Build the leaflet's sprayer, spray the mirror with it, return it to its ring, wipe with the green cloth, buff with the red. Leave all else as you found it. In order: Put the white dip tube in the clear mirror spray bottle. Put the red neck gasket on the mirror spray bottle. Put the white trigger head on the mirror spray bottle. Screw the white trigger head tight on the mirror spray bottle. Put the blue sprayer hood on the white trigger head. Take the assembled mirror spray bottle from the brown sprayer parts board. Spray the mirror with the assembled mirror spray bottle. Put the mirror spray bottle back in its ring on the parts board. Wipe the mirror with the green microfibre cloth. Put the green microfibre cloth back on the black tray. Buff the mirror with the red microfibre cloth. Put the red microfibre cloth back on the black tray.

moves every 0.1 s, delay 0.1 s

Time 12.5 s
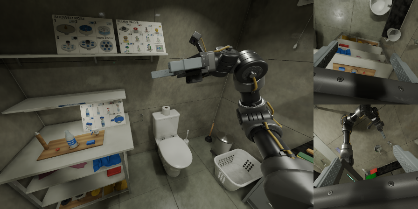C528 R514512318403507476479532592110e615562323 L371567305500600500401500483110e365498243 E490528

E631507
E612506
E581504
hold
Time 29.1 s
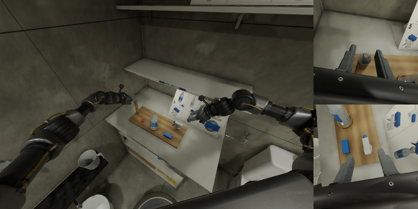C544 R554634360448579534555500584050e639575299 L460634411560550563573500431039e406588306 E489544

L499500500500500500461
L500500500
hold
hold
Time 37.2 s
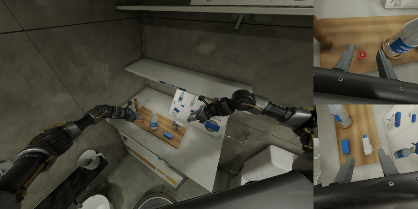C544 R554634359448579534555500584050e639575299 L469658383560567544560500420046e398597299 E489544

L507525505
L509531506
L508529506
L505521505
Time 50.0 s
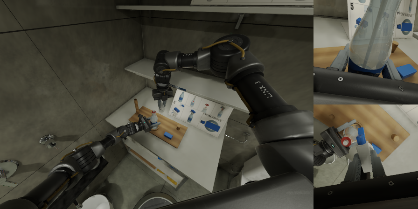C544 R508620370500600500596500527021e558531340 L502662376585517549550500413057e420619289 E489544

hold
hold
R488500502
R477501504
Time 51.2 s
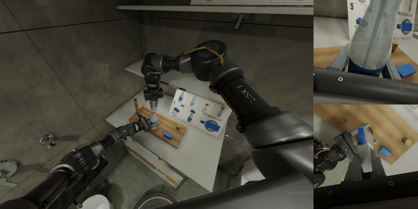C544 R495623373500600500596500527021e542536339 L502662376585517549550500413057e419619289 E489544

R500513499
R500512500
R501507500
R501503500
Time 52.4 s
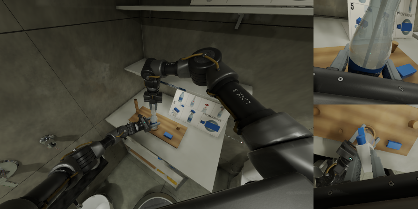C544 R495629373501600500595499470021e542541339 L502662376585517549550500413057e420619289 E489544

R500502501500553501500e500499500
R499502501500554501500e500500500
R499502501501553501500e500500500
R498501501501554501500e503502501
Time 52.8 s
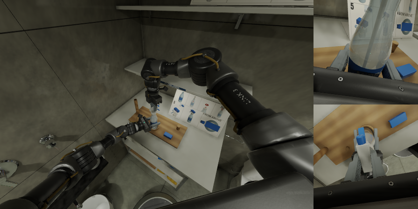C544 R495629373501600499547499412021e542540339 L502662376585517549550500413057e419619289 E489544

R499501501501554501500e503501501
R499501502501554501500
R499501502501553501500e504501501
R499501502502554501500e503501501
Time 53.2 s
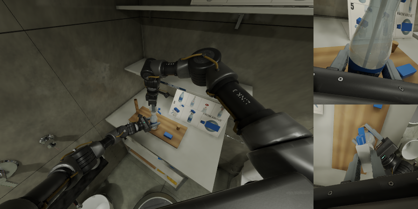C544 R495629373501600499472499404021e542541339 L502662376585517549550500413057e420619289 E489544

R499501502502554501500e504500501
R499501502502553501500e502497500
R499501502502553501500
R499501502502553500500
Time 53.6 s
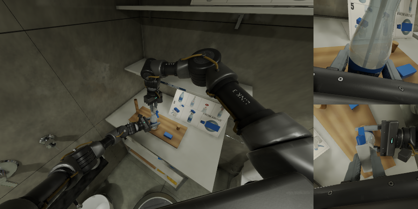C544 R495629372501600498413500452021e542540339 L502661377585517549550500413057e419619289 E489544

R500501503502550500519
R500501503502532501500
R500501502502513501500
R500500500
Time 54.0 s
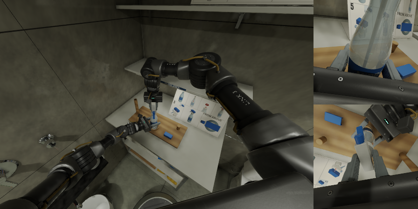C544 R495629373500600499400500506040e544544340 L502661376585517549550500413057e419619289 E489544

R500497500
R500486500e498484498
R500476500500496500500e498475497
R500481499500478500500e498476496
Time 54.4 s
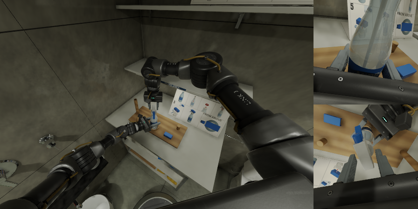C544 R495625373500600500400500507040e544538339 L502661376585517549550500413057e419619289 E489544

R500493499500458500500e497482496
R500500500500449500500
R499500500500447500500
R500500500500447500500
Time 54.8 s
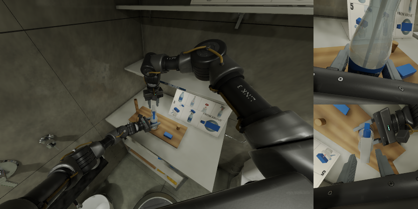C544 R495622373500600500414500449040e542533338 L502661376585517549550500413057e419619289 E489544

R500499500500447500500
R500499500500447500500
R500500499500447500500
R500500500500447500500e500494498
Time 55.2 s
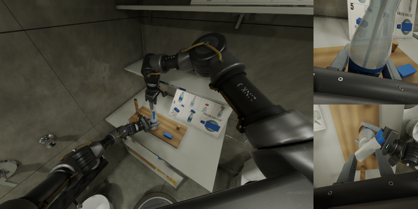C544 R495622373500600500475500403040e540528336 L502661376585517549550500413057e419619289 E489544

R500499500500447501500
R500500500500446501500e501499500
R501500500501447500500e501502501
R500500500501447500500e501502501
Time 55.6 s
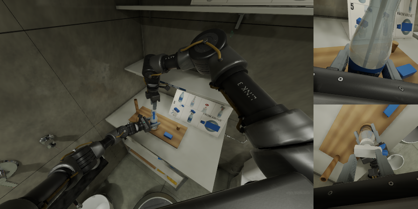C544 R495622373500600500551500414040e541528336 L502662376585517549550500413057e419619289 E489544

R500500500500447500500e500501500
R500500499500447500500e500500500
R500502499500450500500e501503501
R500512500500468500500
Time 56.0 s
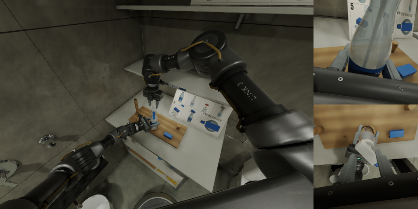C544 R495622373500600500597500475040e541528336 L502662376585517549550500413057e420619289 E489544

R500522500
R500517500
hold
R500500500501500500500
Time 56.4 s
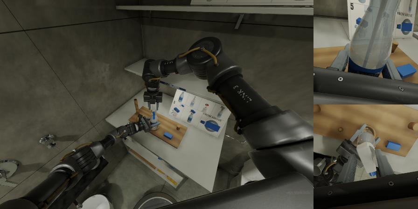C544 R495629373500600500600500493040e540533337 L502662376585517549550500413057e420619289 E489544

R500499499501500500460
R500499500500500500500
hold
R500500500
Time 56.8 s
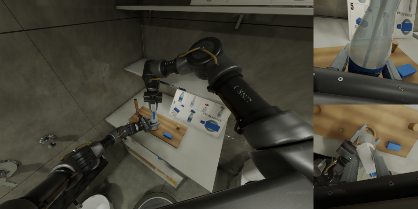C544 R495629373500600500600500493022e540533337 L502662376585517549550500413057e420619289 E489544

R500500499500504500500
R500500499500522500500
R500500500500541500500
R500500500500551500500
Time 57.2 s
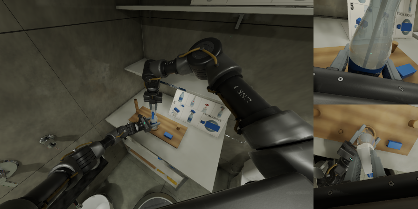C544 R495629373501600500596500472021e541535338 L502662376585517549550500413057e420619289 E489544

R500500500500553501500
R499500500500554501500
R499500500500553501500e503508502
R499500500500553501500e502503501
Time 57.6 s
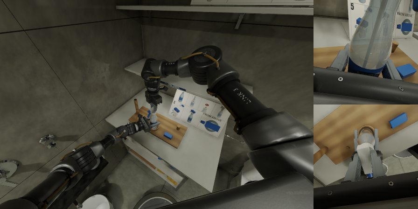C544 R495629373501600500549499413021e542540339 L502662376585517549550500413057e419619289 E489544

R499500500501554501500e502502501
R498500501501553501500e501499500
R499500501501553501500
R499500501501553501500e502502501
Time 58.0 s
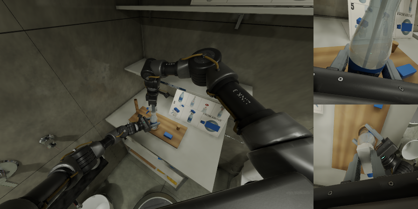C544 R495629373501600499472499404021e542540339 L502661377585517549550499413057e419619289 E489544

R499500502501553501500e501497500
R499500502502553501500
R498499502502553500500e505507502
R499500503502554501500e504506502
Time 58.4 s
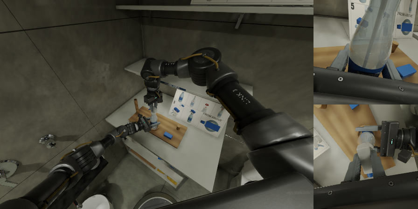C544 R495629372501600499413500451021e542542340 L502661377585517549550499413057e420619289 E489544

R499500503502550501500e503501501
R500500502502532500500
R500499502502512500500
hold
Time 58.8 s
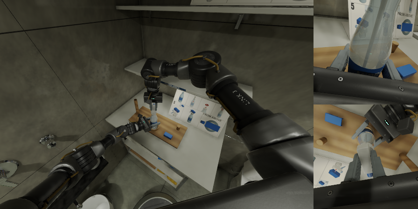C544 R495629372500600498400501507021e543543340 L502662377585517549550499413057e420619289 E489544

hold
R500499502502499500519
hold
hold
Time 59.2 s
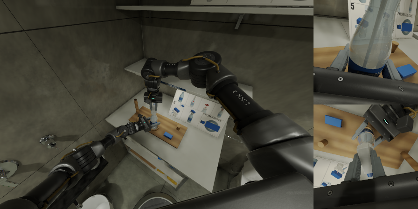C544 R495629372500600498400500507022e543543340 L502662377585517549550499413057e420619289 E489544

hold
R500498500
R500487500
R500477500500497500500
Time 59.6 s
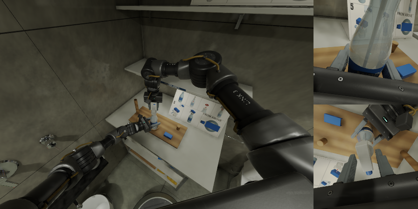C544 R495628373500600500400500507040e543541340 L502662376585517549550500413057e420619289 E489544

R499481500500478500500
R499493499500458500500e498486497
R500499499500449500500e498487497
R500500500500447500500
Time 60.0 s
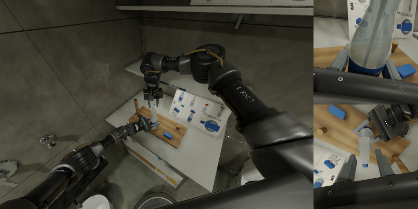C544 R495622373500600500406500467040e543535339 L502662376585517549550500413057e420619289 E489544

R500500500500447500500
R500500500500447500500e496487496
R500500500500447500500
R500499500500447500500
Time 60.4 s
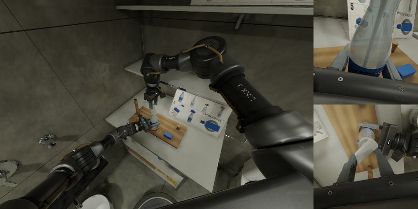C544 R495622373500600500457500410040e541530337 L502662376585517549550500413057e419619289 E489544

R500499500500447500500
R500499500500447500500e501497499
R500500499500447500500
R501501500500447501500e501501501
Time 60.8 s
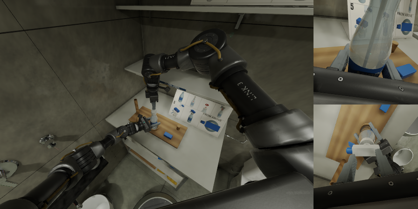C544 R495622373500600500533500406040e540527336 L502662376585517549550500413057e420619289 E489544

R500500500500447500500e502503501
R500500500500448500500
R500500500500447500500e500500500
R500502500500450500500e502503501
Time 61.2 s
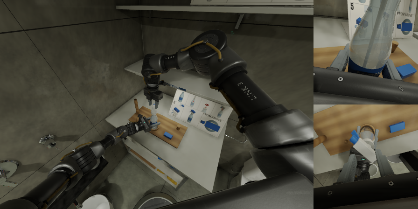C544 R495622373500600500590500456040e540528336 L502662376585517549550500413057e419619289 E489544

R500513500500468500500
R500524500500488500500
R500519500
hold
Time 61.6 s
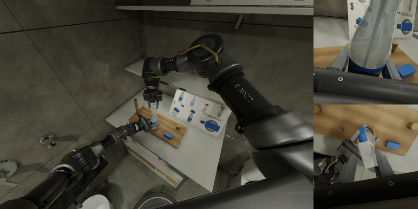C544 R495629373500600500600500493040e540533337 L502662376585517549550500413057e419619289 E489544

hold
R500499499500500501460
hold
hold
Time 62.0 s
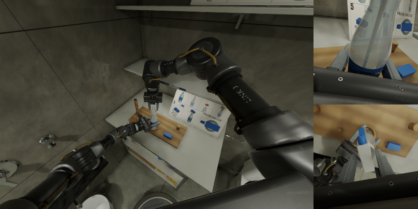C544 R495629373500600500600500493040e540533338 L502662376585517549550500413057e420619289 E489544

hold
R500500500
hold
R500500500501504500500
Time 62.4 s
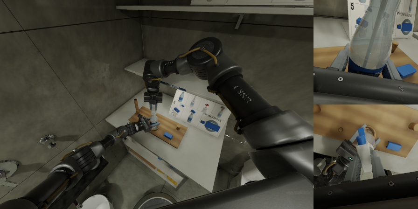C544 R495629373500600500600500493021e540533337 L502662376585517549550500413057e420619289 E489544

R500500500500522500500
R500500500500542500500
R500500500500552500500
R499500500500554500500
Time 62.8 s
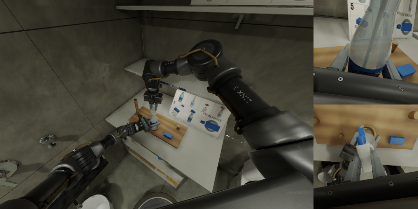C544 R495629373500600500589500454021e542537339 L502662376586517549550500413057e420619289 E489544

R499500500500553500500
R499500500501553500500
R499500501501554501500e502503501
R499500501501553501500
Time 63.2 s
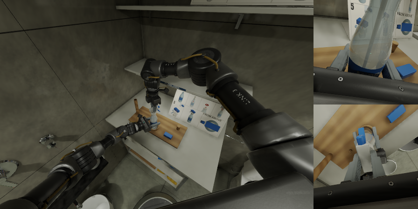C544 R495629373501600499531499405021e542541339 L502662376585517549550500413057e420619289 E489544

R499500501501554501500e504501501
R499500501501554501500e502496500
R499499502502554501500
R498499502502552501500e503501501
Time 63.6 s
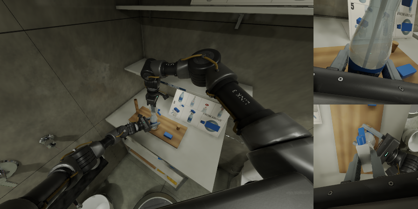C544 R495629372501600498454499411021e542541339 L502662376585517549550500413057e419619289 E489544

R499500502502553501500e504500501
R499500502502553501500e504500501
R499499502502553500500
R499499502502550500500
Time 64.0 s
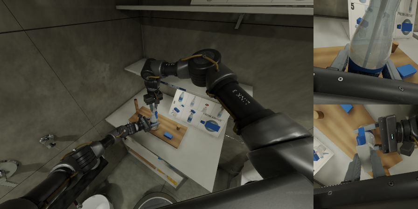C544 R495629372501600498405500469021e542542339 L502662377585517549550500413057e420619289 E489544

R500500503502532500500
R500500503502513501500
R500499502
hold
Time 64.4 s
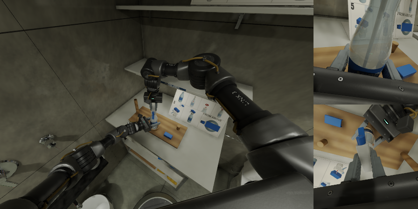C544 R495629372500600498400500508021e543544340 L502662377585517549550499413057e420619289 E489544

R500499502502499500519
hold
hold
hold
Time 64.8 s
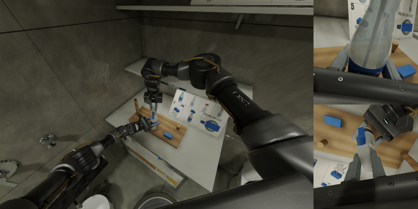C544 R495629372500600498400500507021e543544340 L502662377585517549550499413057e420619289 E489544

hold
hold
hold
hold
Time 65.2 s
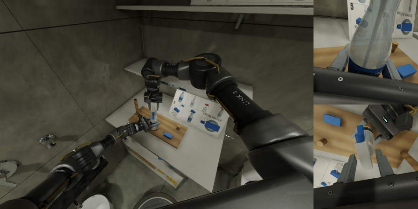C544 R495629373500600500400500507040e543544340 L502662376585517549550500413057e420619289 E489544

R499498500
R500487499e500488499
R500477499500497500500e501476497
R500481500500478500500e499476496
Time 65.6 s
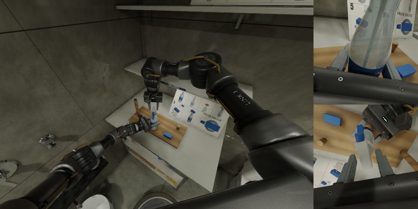C544 R495626373500600500400500506040e544539339 L502662376585517549550500413057e420619289 E489544

R500493499500458500500e497483496
R500499500500449500500e497488497
R500500500500447500500
R500500500500447500500
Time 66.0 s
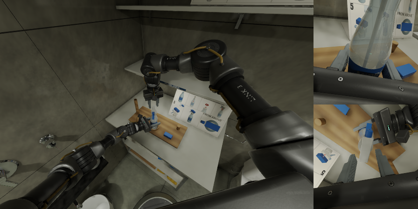C544 R495623373500600500414500449040e542533338 L502662376585517549550500413057e420619289 E489544

R500500500500448500500
R500499500500447500500
R500499500500447500500
R500500499500447500500e498494498
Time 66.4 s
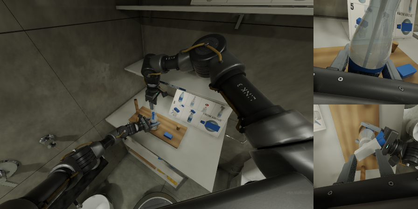C544 R495622373500600500475500403040e541529337 L502662376585517549550500413057e420619289 E489544

R500500500500447500500e500498499
R500500500500447500500e501498499
R500500500500447500500e501498499
R500500500500446500500e501500500
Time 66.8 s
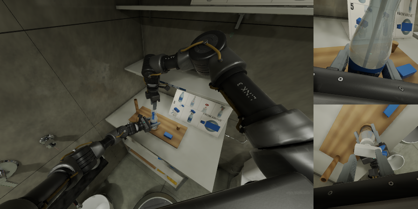C544 R495622373500600500551500414040e540528336 L502662376585517549550500413057e419619289 E489544

R500500500500447500500e501500500
R500500500500447501500e502501501
R500502500500451500500e502503501
R500513500500469500500
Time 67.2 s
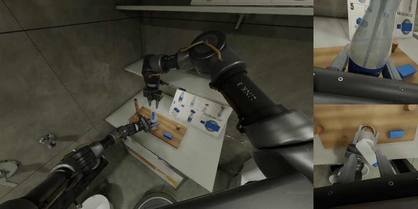C544 R495623373500600500597500475040e541529337 L502662376585517549550500413057e420619289 E489544

R500524499500488500500
R500519500
hold
R500500500
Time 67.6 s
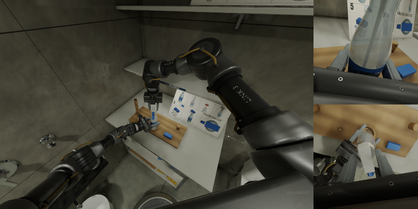C544 R495630373500600500600500493040e540533337 L502662376585517549550500413057e420619289 E489544

R500500499500500500460
hold
hold
hold
